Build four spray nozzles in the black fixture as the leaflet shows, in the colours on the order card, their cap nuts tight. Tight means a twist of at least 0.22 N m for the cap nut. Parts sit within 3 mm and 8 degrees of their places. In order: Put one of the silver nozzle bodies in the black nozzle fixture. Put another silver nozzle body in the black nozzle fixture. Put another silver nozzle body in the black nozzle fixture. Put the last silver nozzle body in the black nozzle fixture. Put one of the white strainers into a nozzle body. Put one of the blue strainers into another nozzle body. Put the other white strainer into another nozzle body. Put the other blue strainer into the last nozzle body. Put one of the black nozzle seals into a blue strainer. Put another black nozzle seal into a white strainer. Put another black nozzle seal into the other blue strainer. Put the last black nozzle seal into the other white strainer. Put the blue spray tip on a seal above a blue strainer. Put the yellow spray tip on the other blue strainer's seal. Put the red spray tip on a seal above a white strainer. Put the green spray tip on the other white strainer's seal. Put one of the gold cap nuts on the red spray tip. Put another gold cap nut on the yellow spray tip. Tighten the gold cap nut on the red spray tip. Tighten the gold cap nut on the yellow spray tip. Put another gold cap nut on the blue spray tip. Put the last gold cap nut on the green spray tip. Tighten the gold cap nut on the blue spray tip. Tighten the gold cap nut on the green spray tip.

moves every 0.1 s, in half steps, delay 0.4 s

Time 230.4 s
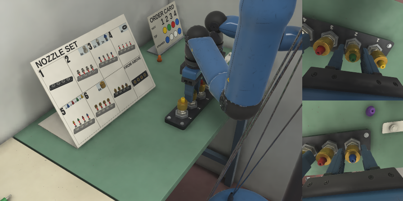C537 R557684529500600500551500586042e634626505 L539684502500600500450500413042e557627424

hold
hold
R500498500500508500500 L500498500500508500500
R500498500500548500500 L500498500500546500500
R500498500500588500500 L500498500500588500500
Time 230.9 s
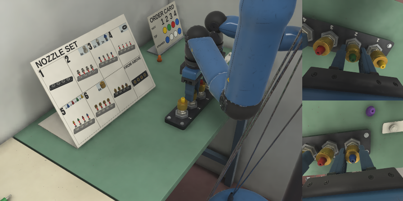C537 R557684529500600500551500586033e634626505 L539684502500600500450500413033e557627424

R500498500500604500500 L500498500500606500500
R500498500500608500500 L500498500500608500500
R498498499500610500500 L500498500500608500500
R498498499500610500500 L500498500500608500500
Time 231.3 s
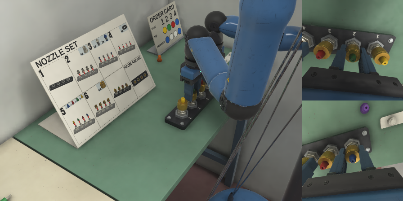C537 R557684529500600500578500563032e634626505 L539684502500600500424500436033e557627424

R498498499500608500500 L500498500500610500500
R498498499500608500500 L500498500500610500500
R498498499500610500500 L500498500500610500500
R498498499500610500500 L500498500501608498500
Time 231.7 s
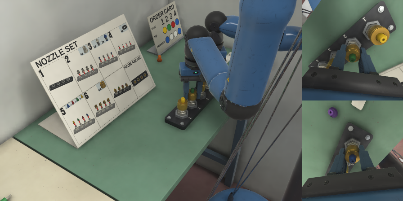C537 R558684529500600500599500484032e634626505 L539684502500600500401500513033e557627424

R498498499500610500500 L500498500501608498500
R498500499500608500500 L500498500502610501500
R498500499500608500500 L500500500502610501500
R497500500499610502500 L500498500501608498500
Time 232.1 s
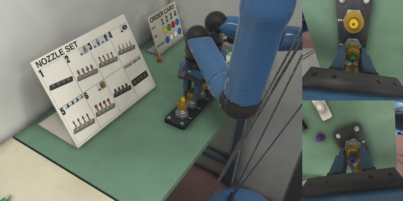C537 R558684529500600500554500416032e634626505 L539684502501600499443501582033e557627424

R499500502499610502500 L500498500501610498500
R497500500502602501500 L500498500500602500500
R497500500502562501500 L500498500500562500500
R499498502499522502500 L500498500500522500500
